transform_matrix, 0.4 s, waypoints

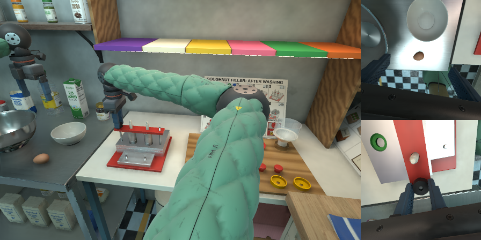R 773 177 146, 0 0 -100, -97 -23 0, 27. L 673 458 270, 0 0 -100, 0 -100 0, 110. Base. Camera 202 -290 551, 83 28 -49, 32 -95 1
right matrix: 0.232 -0.973 0.001 0.773 -0.973 -0.232 -0.001 0.177 0.001 -0.001 -1.000 0.146; gripper: 0.027
left matrix: 1.000 0.001 -0.002 0.673 0.001 -1.000 0.000 0.458 -0.002 0.000 -1.000 0.270; gripper: 0.110
base: 0.000 0.000 0.000

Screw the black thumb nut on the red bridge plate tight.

right matrix: 0.187 -0.982 -0.001 0.772 -0.982 -0.187 -0.003 0.178 0.003 0.001 -1.000 0.146; gripper: 0.042
left matrix: 1.000 0.001 -0.002 0.674 0.001 -1.000 0.001 0.458 -0.002 -0.001 -1.000 0.270
